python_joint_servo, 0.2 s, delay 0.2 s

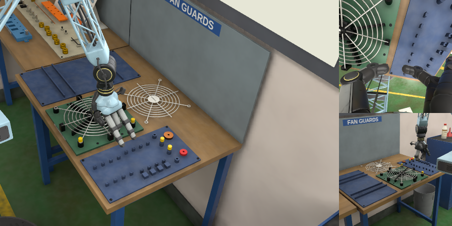R joints 1 33 -18 129 23 19 47, 530 -149 120, 0 -4 -100, 10 -99 4, 31, tips 0 -28 158, 30 125 157, 0 26 160, -30 124 158. Torso joints 637. Camera -142 -1101 1164, 57 53 -63, 74 -67 11
arm.servo_j([0.019, 0.580, -0.306, 2.258, 0.399, 0.339, 0.816])
arm.gripper.move(0.031)
arm.move_thumb(0.000, -0.028, 0.158)
arm.move_index(0.030, 0.125, 0.157)
arm.move_middle(0.000, 0.026, 0.160)
arm.move_ring(-0.030, 0.124, 0.158)
torso.move(0.637)

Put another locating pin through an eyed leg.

arm.servo_j([0.183, 0.701, -0.253, 1.949, 0.274, 0.494, 0.568])
arm.gripper.move(0.030)
arm.move_index(0.030, 0.124, 0.157)
arm.move_ring(-0.030, 0.125, 0.156)
